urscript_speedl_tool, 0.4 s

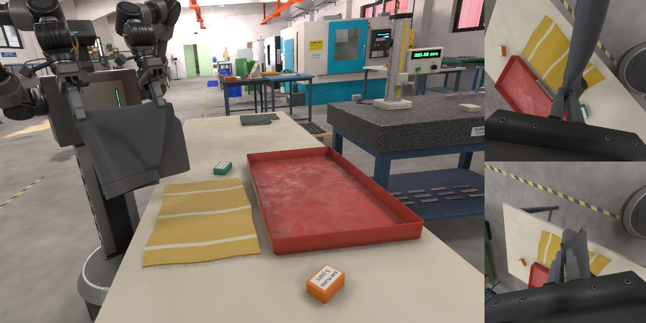R -435 122 750, 21 94 -27, -58 34 74, 7. L -261 124 886, 21 94 -27, -58 34 74, 7. Base. Camera 444, -2 35 94, 100 7 0

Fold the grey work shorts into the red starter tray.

speedl(in_tool([0.000, 0.000, 0.000, 0.00, 0.00, 0.00]), a=5) # right
rq_move(245) # right
speedl(in_tool([-0.002, 0.000, 0.000, 0.00, 0.00, 0.00]), a=5) # left
rq_move(244) # left
set_base([0.012, -0.001, -0.461])
